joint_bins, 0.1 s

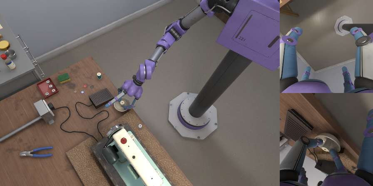R joints -2 28 103 36 -80 -40, 604 -459 14, 54 -19 -82, 33 95 0, 39, tips 0 -29 179, 146 0 157, 1 30 180, -144 0 159. L joints 24 146 122 -64 105 -105, 329 364 560, 0 0 -100, 0 -100 0, 195, tips 0 110 179, 110 0 179, 0 -110 179, -110 0 179. Camera 1045 -140 1174, -43 -21 -88, -55 83 7

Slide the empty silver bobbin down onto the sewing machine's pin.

129 129 130 130 125 130 49 128 128 128 128 128 128 128 128 128 128 128 128 128 128 128 128 128 128 255 128 128 128 128 128 128 128 128 128 128 128 128
